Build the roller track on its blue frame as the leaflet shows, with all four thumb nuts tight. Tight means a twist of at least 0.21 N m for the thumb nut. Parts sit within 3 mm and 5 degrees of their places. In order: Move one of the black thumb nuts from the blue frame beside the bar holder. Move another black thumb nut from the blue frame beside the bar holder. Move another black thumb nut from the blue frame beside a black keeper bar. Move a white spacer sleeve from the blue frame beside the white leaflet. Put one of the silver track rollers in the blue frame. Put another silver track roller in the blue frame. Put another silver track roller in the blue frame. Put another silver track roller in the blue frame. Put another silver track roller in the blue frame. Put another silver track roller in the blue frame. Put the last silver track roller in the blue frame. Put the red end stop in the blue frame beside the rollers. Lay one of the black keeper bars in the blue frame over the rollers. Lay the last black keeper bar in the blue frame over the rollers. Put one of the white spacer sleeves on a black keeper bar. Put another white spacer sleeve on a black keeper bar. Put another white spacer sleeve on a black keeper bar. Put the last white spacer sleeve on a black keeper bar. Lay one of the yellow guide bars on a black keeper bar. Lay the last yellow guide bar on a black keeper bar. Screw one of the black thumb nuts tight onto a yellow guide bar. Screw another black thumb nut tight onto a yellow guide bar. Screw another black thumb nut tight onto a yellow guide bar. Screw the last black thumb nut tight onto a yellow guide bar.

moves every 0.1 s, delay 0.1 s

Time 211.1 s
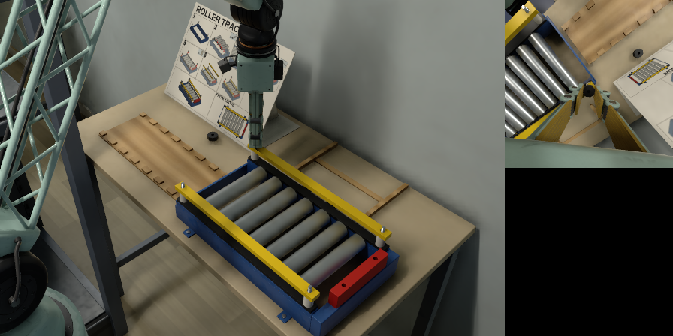C540 R503713530500600498519502598029e451544465

R500502500500542500500
R500502501500541500500
R500502501501542500500
R500502501501542500500
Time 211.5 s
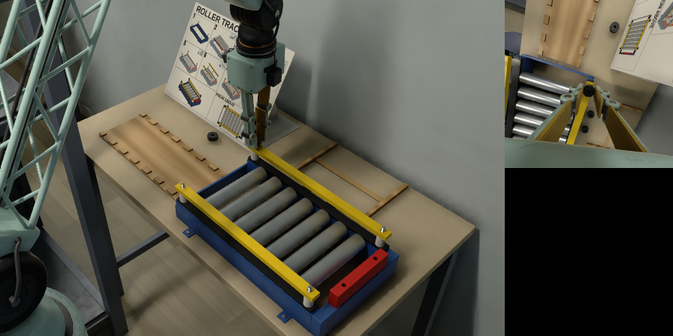C540 R503713530499600498571502570029e451544465

R500502501500541500500
R500502501500541500500
R500502501501541500500
R500502501501542500500
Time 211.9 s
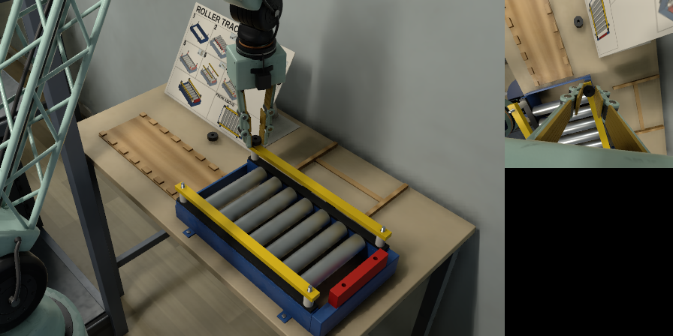C540 R502713530498600499598502517029e451544465

R500503502500542500500
R501503502500541500500
R501503501501541500500
R501503501501542500500
